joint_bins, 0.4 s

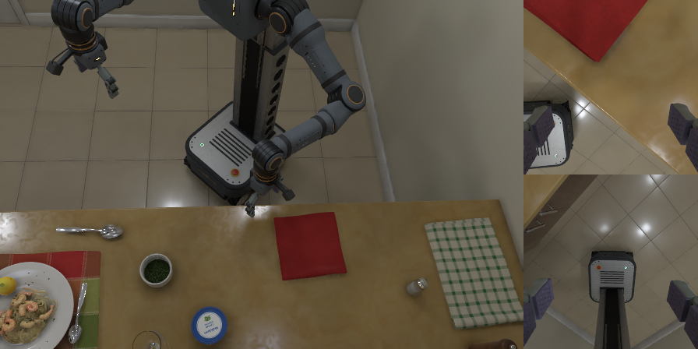R joints 106 -23 11 7 -115 25, 606 27 372, 0 0 -100, 0 -100 0, 106. L joints 3 67 102 59 -93 100, 453 491 78, 10 14 -98, 99 -1 10, 106. Torso joints 773. Camera 918 759 1295, -39 -24 -89, -66 75 8

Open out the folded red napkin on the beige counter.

128 128 128 128 128 128 255 116 134 131 115 135 122 255 128
